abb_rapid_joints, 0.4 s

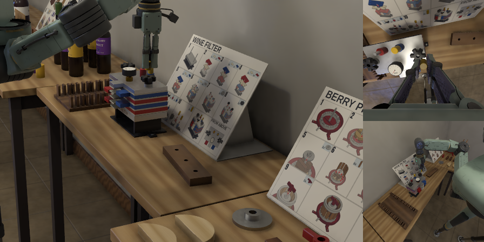R joints 47 114 -69 113 -60 99 57, 605 111 232, 0 0 -100, 27 -96 0, 15. Torso joints 590. Base. Camera 664 -1549 655, 2 94 -34, 100 -1 3
MoveAbsJ [47.3,113.6,-68.5,112.9,-59.6,98.9,56.6], vmax, fine, tool0;
g_MoveTo 15.0;
Set_torso [590.5];
Set_base [0.0,0.0,0.0];

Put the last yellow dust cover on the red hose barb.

MoveAbsJ [28.8,114.7,-70.3,106.6,-60.3,100.2,68.3], vmax, fine, tool0;
g_MoveTo 0.0;
Set_torso [591.4];
Set_base [0.1,0.0,0.0];
